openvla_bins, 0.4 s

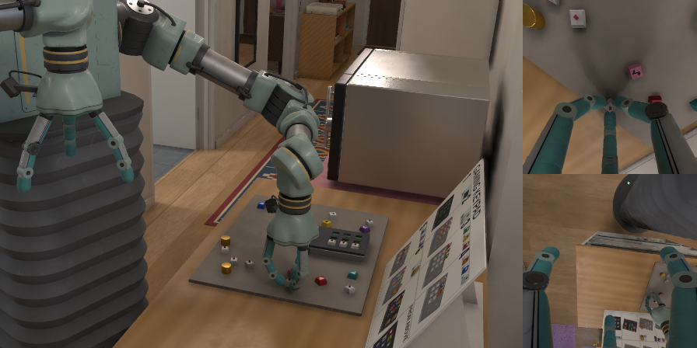R -277 -10 963, -4 92 38, 65 -27 71, 142, tips 0 -82 147, 71 41 147, -71 41 147. L 54 199 1235, -4 92 39, 57 -30 77, 15, tips 0 15 146, 14 -7 147, -14 -8 147. Base. Camera 690, 4 -92 -38

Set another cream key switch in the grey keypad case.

128 128 128 128 128 128 255 128 128 128 128 128 128 128 128 128 150 94 139 128 122 125 0 128 128 128 128 128 128 128 128 128 128 128 128
